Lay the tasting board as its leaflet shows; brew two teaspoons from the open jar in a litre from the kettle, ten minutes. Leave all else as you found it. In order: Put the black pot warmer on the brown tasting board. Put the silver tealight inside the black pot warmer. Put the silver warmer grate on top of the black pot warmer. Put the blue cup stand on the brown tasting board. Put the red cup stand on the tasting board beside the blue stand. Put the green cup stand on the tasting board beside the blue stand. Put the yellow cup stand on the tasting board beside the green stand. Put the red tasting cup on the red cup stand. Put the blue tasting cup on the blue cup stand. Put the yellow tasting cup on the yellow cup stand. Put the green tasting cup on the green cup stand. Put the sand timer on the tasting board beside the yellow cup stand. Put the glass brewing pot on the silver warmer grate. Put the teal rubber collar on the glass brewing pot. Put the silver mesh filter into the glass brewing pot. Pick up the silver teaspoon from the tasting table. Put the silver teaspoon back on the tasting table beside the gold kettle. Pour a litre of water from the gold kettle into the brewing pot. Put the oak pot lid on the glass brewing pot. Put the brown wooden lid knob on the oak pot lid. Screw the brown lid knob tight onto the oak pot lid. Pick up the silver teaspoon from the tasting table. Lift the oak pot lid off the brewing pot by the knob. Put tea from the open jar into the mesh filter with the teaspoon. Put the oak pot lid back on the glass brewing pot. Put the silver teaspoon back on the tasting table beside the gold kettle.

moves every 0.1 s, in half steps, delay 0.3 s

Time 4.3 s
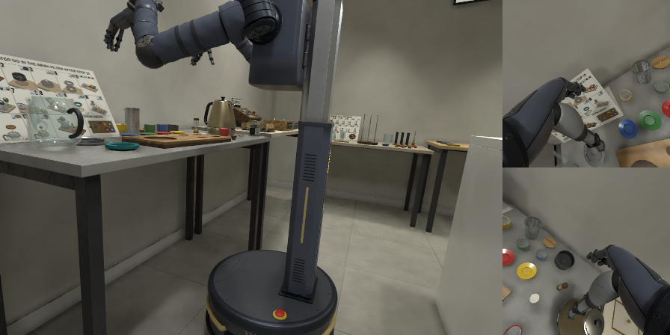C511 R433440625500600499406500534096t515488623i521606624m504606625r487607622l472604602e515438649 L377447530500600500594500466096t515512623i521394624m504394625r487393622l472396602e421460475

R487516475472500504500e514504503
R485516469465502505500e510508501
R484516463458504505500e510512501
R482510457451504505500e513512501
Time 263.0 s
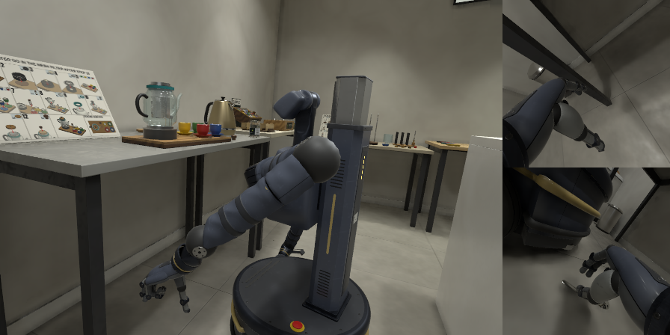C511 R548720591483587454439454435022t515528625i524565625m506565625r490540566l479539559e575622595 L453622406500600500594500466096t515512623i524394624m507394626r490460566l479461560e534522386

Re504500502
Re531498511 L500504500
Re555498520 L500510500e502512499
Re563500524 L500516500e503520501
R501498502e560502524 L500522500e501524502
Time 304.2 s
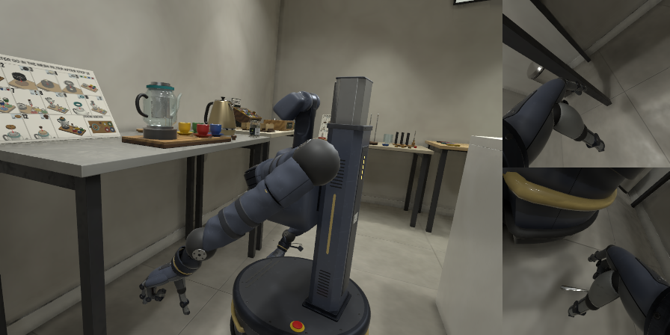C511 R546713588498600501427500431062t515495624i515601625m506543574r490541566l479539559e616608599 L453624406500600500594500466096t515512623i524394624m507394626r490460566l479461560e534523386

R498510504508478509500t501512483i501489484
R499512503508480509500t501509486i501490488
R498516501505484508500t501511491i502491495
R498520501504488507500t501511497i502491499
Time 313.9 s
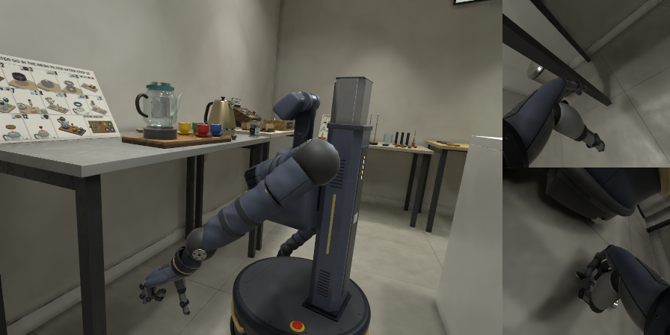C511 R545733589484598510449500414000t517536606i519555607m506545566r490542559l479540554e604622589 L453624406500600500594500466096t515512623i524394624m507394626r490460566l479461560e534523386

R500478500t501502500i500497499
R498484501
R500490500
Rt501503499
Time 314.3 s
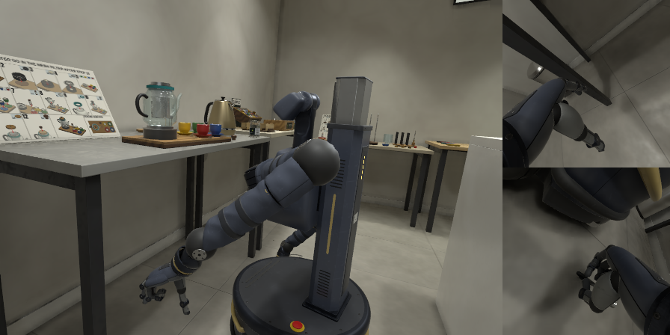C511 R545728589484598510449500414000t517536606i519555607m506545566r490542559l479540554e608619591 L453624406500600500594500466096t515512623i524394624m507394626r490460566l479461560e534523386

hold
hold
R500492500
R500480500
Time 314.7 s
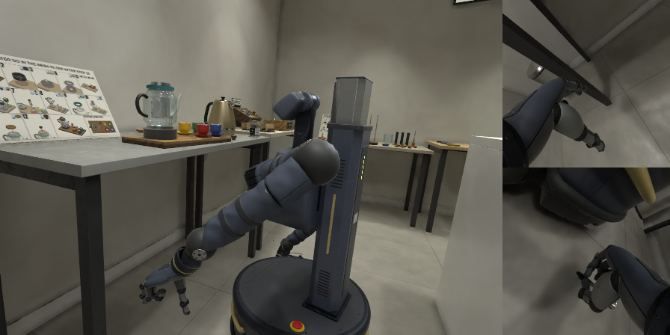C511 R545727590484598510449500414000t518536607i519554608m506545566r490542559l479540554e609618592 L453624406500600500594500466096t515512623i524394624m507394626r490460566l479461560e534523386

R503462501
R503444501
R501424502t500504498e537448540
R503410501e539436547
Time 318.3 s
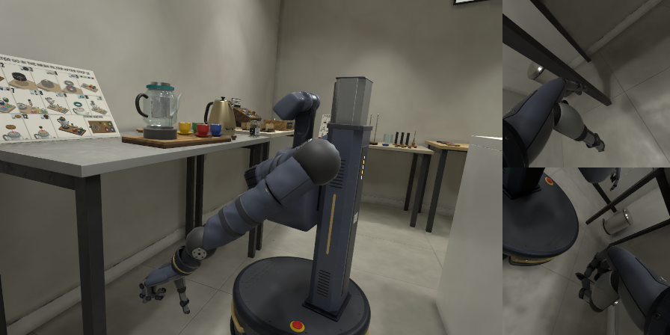C511 R548607591484598509449500414000t517537607i519554608m506544566r490542559l479540554e626511606 L453622406500600500594500466096t515512623i524394624m507394626r490460566l479461560e534522386

R500464500e498462501 L500462500e500462500
R500458500e500458500 L500456500e501458502
R500452500e502456496 L500452500e504456502
R500446500e505454492 L500448500e509456504
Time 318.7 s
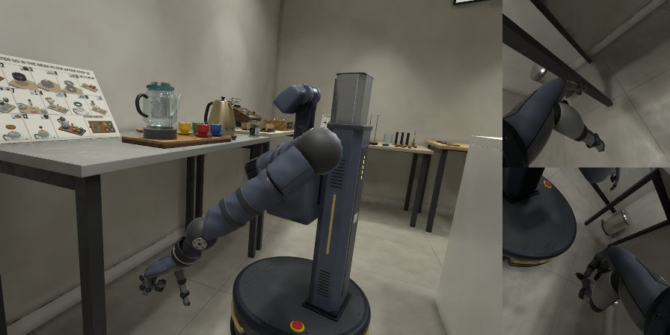C511 R548601591484598509449500414000t517537607i519554608m506544566r490542559l479540554e626504606 L453615406500600500594500466096t515512623i524394624m507394626r490460566l479461560e534515386

R500450500e504456495 L500450500e507458503
R500458500e500458500 L500458500e500458500
R500458500e498460501 L500460500e500460500
R500458500e500458500 L500458500e500460500
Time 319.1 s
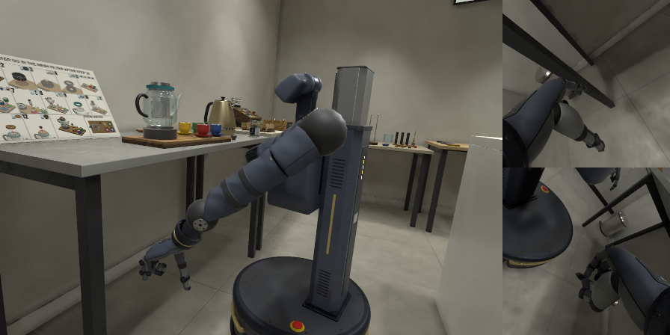C511 R548589591484598509449500414000t517537607i519554608m506544566r490542559l479540554e627494605 L453604406500600500594500466096t515512623i524394624m507394626r490460566l479461560e536505386

R500458500e500458500 L500458500e500458500
R500458500e500458500 L500458500e500458500
R500458500e500458500 L500458500e500458500
R500460500e498460501 L500460500e497458499
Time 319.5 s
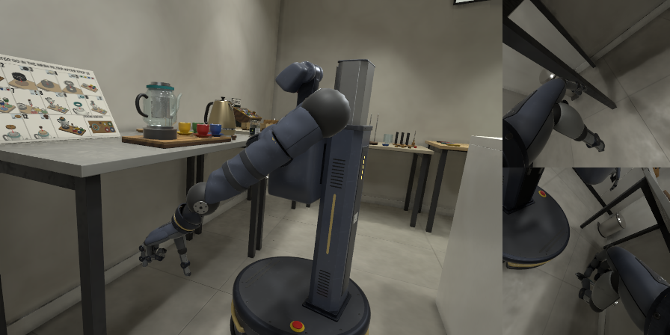C511 R548581591484598509449500414000t517537607i519554608m506544566r490542559l479540554e627487605 L453596406500600500594500466096t515512623i524394624m507394626r490460566l479461560e536499386

R500462500e499460503 L500462500e497460499
R500460500e500460500 L500460500e500460500
R500458500e500460500 L500460500e500460500
R500456500e502458499 L500456500e503458501
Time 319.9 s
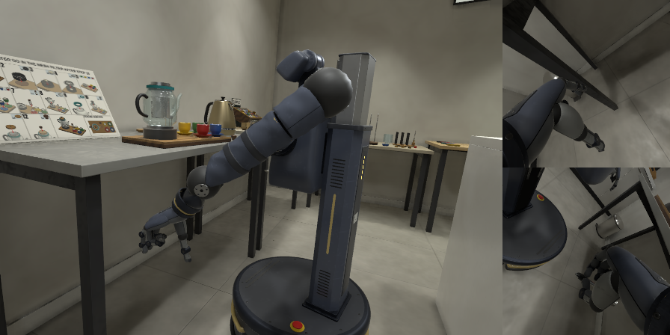C511 R548572591484598509449500414000t517537607i519554608m506544566r490542559l479540554e627478605 L453587406500600500594500466096t515512623i524394624m507394626r490460566l479461560e536489386

R500458500e500458500 L500458500e500458500
R500460500e498458501 L500460500e497458499
R500458500e500458500 L500458500e500458500
R500458500e500458500 L500458500e500460500
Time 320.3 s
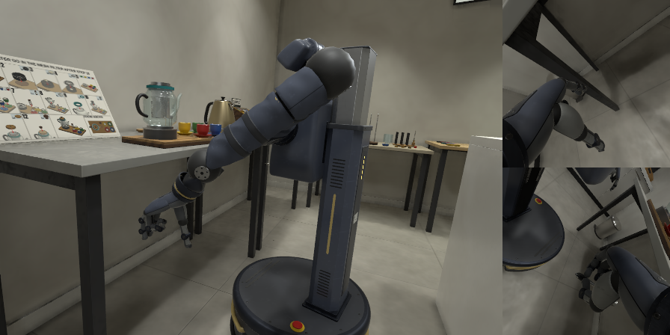C511 R548562591484598509449500414000t517537607i519554608m506544566r490542559l479540554e627466605 L453576406500600500594500466096t515512623i524394624m507394626r490460566l479461560e536478386

R500458500e500458500 L500456500e503460501
R500458500e500460500 L500458500e500458500
R500460500e498460501 L500462500e497458499
R500460500e500458500 L500460500e500460500
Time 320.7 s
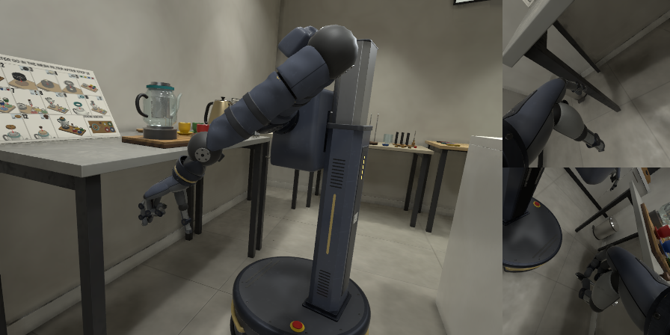C511 R548552591484598509449500414000t517537607i519554608m506544566r490542559l479540554e627457605 L453567406500600500594500466096t515512623i524394624m507394626r490460566l479461560e536469386

R500460500e500460500 L500460500e500460500
R500458500e502460499 L500458500e500460500
R500460500e500460500 L500460500e500460500
R500460500e500460500 L500460500e500460500
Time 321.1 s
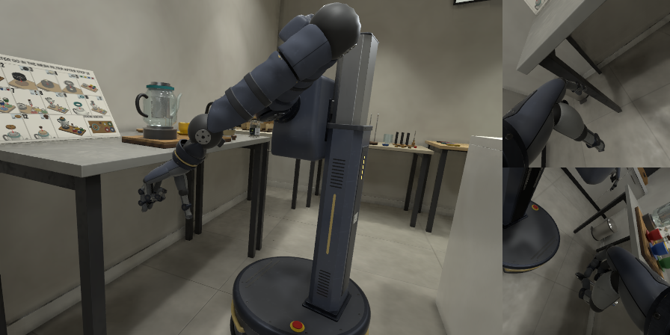C511 R548545591484598509449500414000t517537607i519554608m506544566r490542559l479540554e627450605 L453559406500600500594500466096t515512623i524394624m507394626r490460566l479461560e536462386

R500458500e500460500 L500460500e500460500
R500458500e500460500 L500460500e500460500
R500462500e498460501 L500460500e500460500
R500462500e498462501 L500462500e500460500
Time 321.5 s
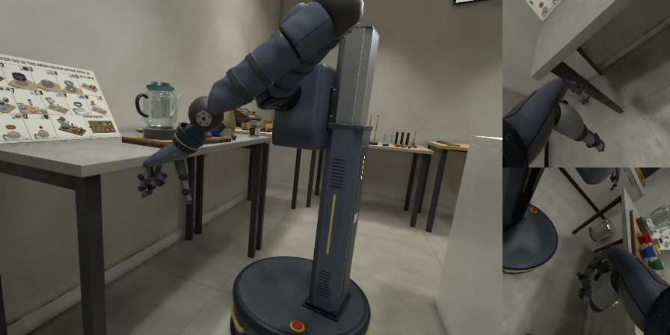C511 R548534591484598509449500414000t517537607i519554608m506544566r490542559l479540554e627439605 L453549406500600500594500466096t515512623i524394624m507394626r490460566l479461560e536450386

R500460500e500460500 L500460500e500460500
R500458500e500460500 L500458500e500460500
R500458500e500458500 L500458500e500460500
R500460500e500460500 L500460500e500460500
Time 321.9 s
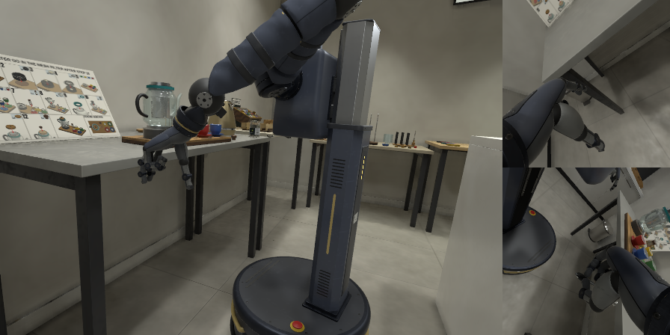C511 R548527591484598509449500414000t517537607i519554608m506544566r490542559l479540554e627432605 L453542406500600500594500466096t515512623i524394624m507394626r490460566l479461560e535444386

R500460500e500460500 L500460500e500460500
R500462500e499460503 L500462500e497460499
R500466500e496462505 L500466500e494460499
R500472500e495464508 L500472500e492462498
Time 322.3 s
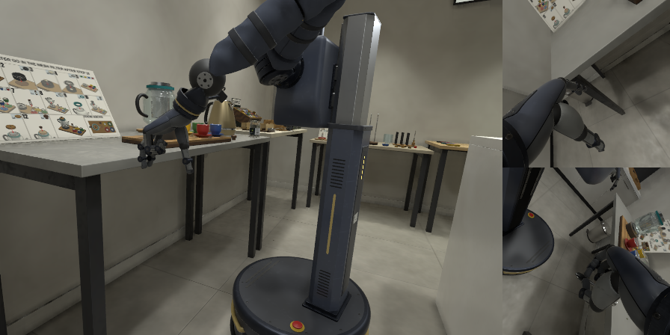C511 R548517591484598509449500414000t517537607i519554608m506544566r490542559l479540554e627421605 L453531406500600500594500466096t515512623i524394624m507394626r490460566l479461560e536433386

R500476500e498472504 L500476500e494470499
R500482500e501482502 L500482500e499482498
R500490500e500492500 L500490500e500492500
Le500496500
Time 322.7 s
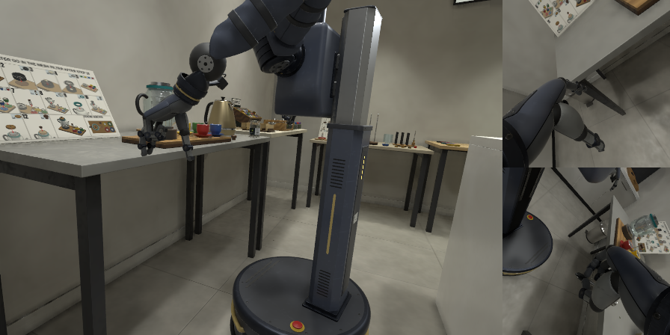C511 R548510591484598509449500414000t517537607i519554608m506544566r490542559l479540554e626413606 L453525406500600500594500466096t515512623i524394624m507394626r490460566l479461560e534425386

R500498500
hold
hold
hold
Re513516499
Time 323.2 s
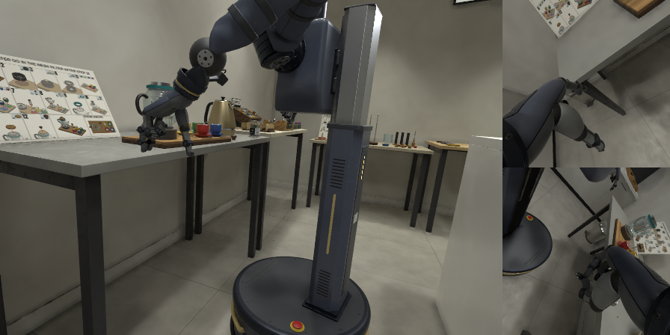C511 R548509591484598509449500414000t517537607i519554608m506544566r490542559l479540554e626412606 L453524406500600500594500466096t515512623i524394624m507394626r490460566l479461560e534423386

Re523530499
Re523532499
Re521532499
R497500502e520532502
R489500505500502500500e508526509
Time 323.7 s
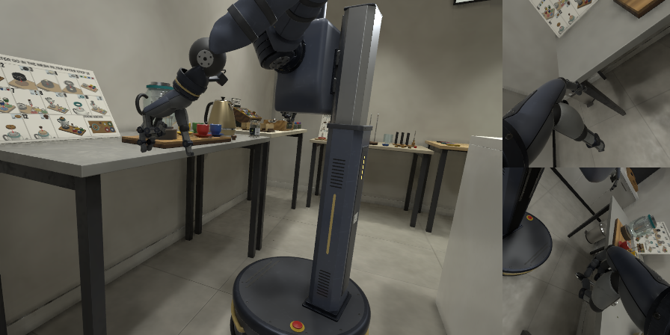C511 R548509591484598509449500414000t517537607i519554608m506544566r490542559l479540554e629415606 L453524406500600500594500466096t515512623i524394624m507394626r490460566l479461560e534423386

R479502511500508500500e492522517
R462504522500512500500e483528530
R445506530500516500500
R429508538500522500500
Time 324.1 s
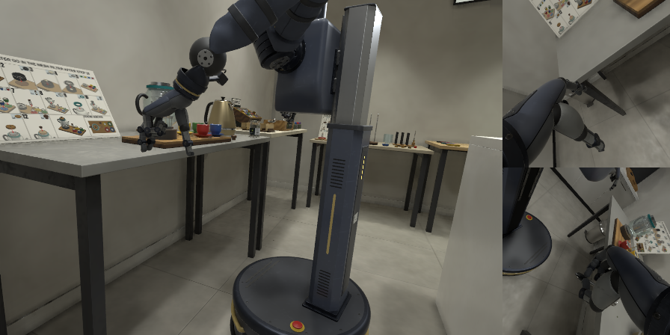C511 R547509591484598509449500414000t517537607i519554608m506544566r490542559l479540554e632422607 L453524406500600500594500466096t515512623i524394624m507394626r490460566l479461560e534423386

R420508541500526500500i501497498
R418508542501526502500t501505497m500501499l500501499
R418508542501526502500i501496498
R418508542501526502500
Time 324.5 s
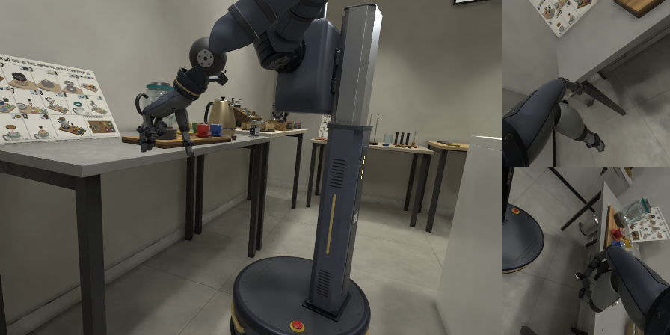C511 R535511597486598511438500421000t517537607i519554608m506544566r490542559l479540554e627431616 L453524406500600500594500466096t515512623i524394624m507394626r490460566l479461560e534424386

R417510545502528499500
R416510543502528499500m500499501l501499501
R417510541503528501500r500500501
R417514538503528501500m500500502
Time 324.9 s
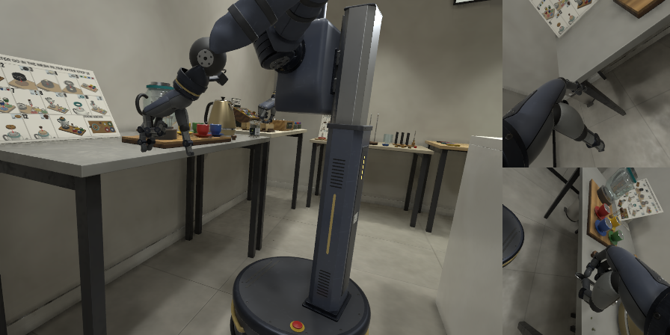C511 R515513608488598513422499437000t517537607i519554608m506545566r490542559l478541553e614469625 L453524406500600500594500466096t515512623i524394624m507394626r490460566l479461560e534424386

R426518532503530501500m500500501
R444518524503534501500
R461516513503536501500
R469514508501536502500
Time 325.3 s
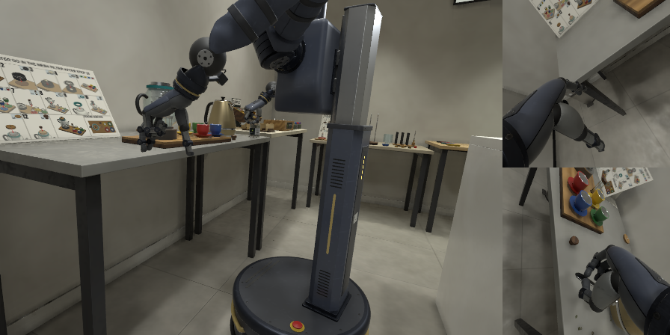C511 R497516617492598516410500456000t517537607i519554608m506544567r490542560l479540554e597486626 L453524406500600500594500466096t515512623i524394624m507394626r490460566l479461560e534423386

R474516507501536502500
R474518507502536499500
R474520504502536499500
R476520503503536501500
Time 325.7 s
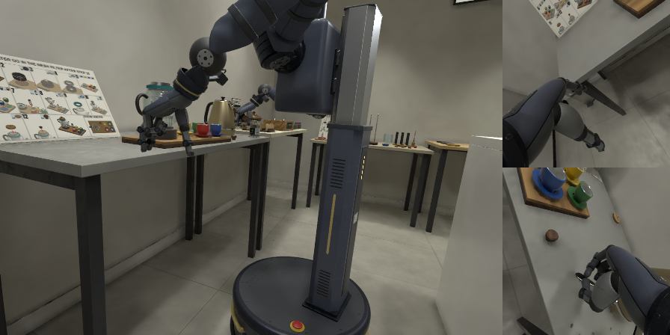C511 R488520620496598517402500482000t517537607i519554608m506544567r490542560l479540554e589492625 L453524406500600500594500466096t515512623i524394624m507394626r490460566l479461560e534423386

R478520502503536501500
R478520502500538500500
R478522502500536500500
R481522503502536499500m500500499r500500499
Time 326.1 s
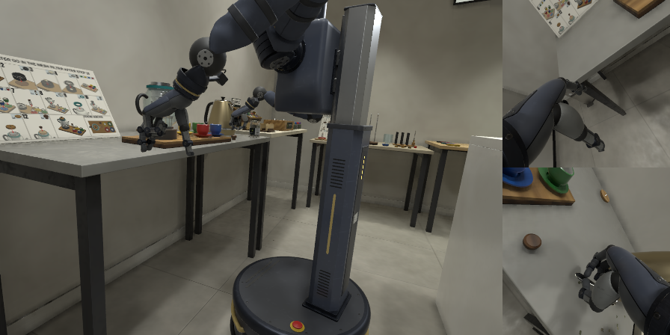C511 R484524621501598518400500506000t517537607i519554608m506544567r490542560l479540554e584497623 L453524406500600500594500466096t515512623i524394624m507394626r490460566l479461560e534423386

R483522503502530499500l500501499
R488522500t500504498
R496520500500504500500i500497498m500500499
R500518500
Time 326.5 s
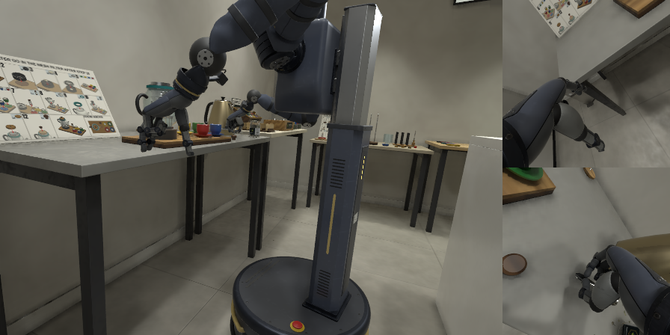C511 R479529622507598517406500534000t517537607i519554608m506544567r490542560l479540554e575503619 L453524406500600500594500466096t515512623i524394624m507394626r490460566l479461560e534423386

R502514499
R500508500
R500504500
hold
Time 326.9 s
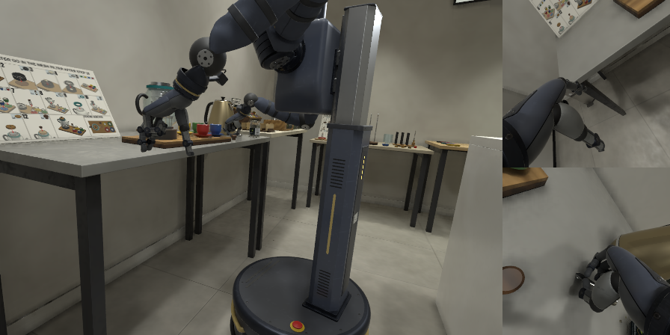C511 R478534622508598517409500541000t517537607i519554608m506544566r490542559l478541553e574505616 L453524406500600500594500466096t515512623i524394624m507394626r490460566l479461560e534424386

R500502500
hold
Rt501504498
Rm500500501
Rt501501499i500500499m500500502r500500502l501499502
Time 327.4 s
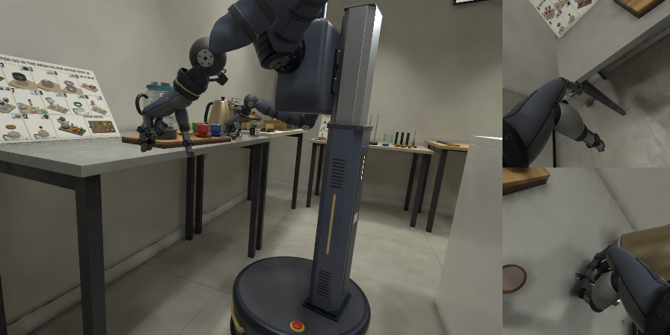C511 R478534622508598517409500541000t517537607i519554608m506544566r490542559l478541553e574505616 L453524406500600500594500466096t515512623i524394624m507394626r490460566l479461560e534424386

Rt501498500i500504500m500498504r500498504l501499504
Rt500496500i499506500m500500507r500499506l500499504
Rl500500503
Rr500500502l500500502
Rt501492501i499506500m500500502r500500502
Rt501491502l500500501
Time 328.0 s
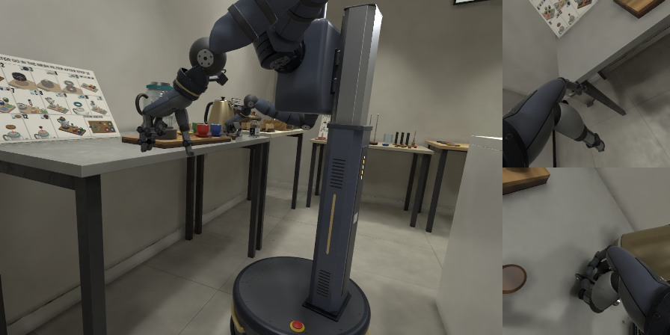C511 R478534622508598517409500540001t517535606i518559608m507543572r490540564l479540557e574505616 L453524406500600500594500466096t515512623i524394624m507394626r490460566l479461560e534424386

Rt501492501r500500501
Rt500499499l500499501
R500498500t500502499
Rt500503499
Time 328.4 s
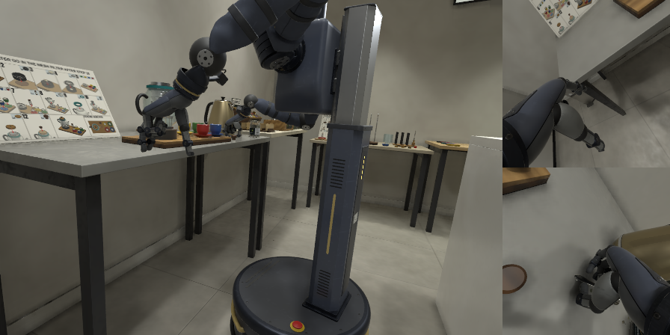C511 R478534622508598517409500540013t518526608i517565608m507543574r490540566l478540559e574505616 L453524406500600500594500466096t515512623i524394624m507394626r490460566l479461560e534424386

R500494500
R500486500
R500474500
R500458500
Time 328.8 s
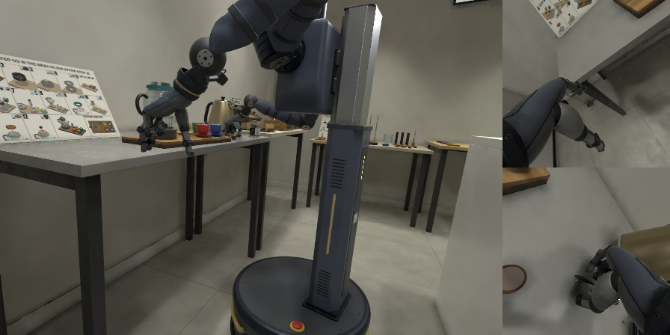C511 R478534622508598517409500540011t518528606i517566608m507543574r490540566l478539560e574505616 L453524406500600500594500466096t515512623i524394624m507394626r490460566l479461560e534424386

R500454500
R500464500
R500478500
hold
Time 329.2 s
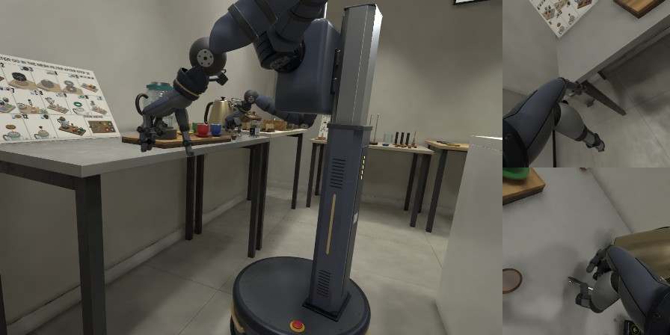C511 R478526622508598517409500541011t518528606i517566608m507543574r490540566l478539560e572503618 L453524406500600500594500466096t515512623i524394624m507394626r490460566l479461560e534423386

R500498500
hold
hold
L500498500
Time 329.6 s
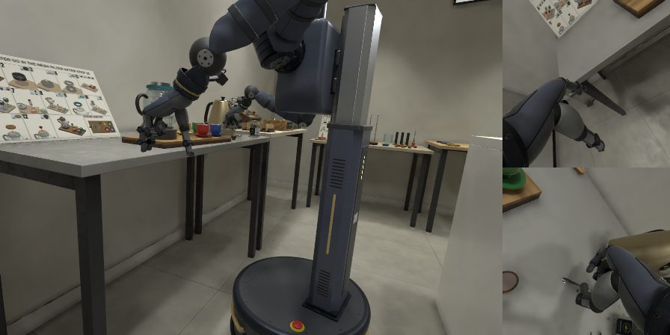C511 R478523622508598517409500540011t518528606i517566608m507543574r490540566l478539560e571502619 L453524406500600500594500466096t515512623i524394624m507394626r490460566l479461560e534424386

Re503494498 L500492500e500492500
Re507486496 L501482502e500480500
R500502500e510482494 L501474502e498472501
Re510480494 L500470500e498468501
Re510478494 L500470500e500468500
R501500502e510480494 L500472500e500472500
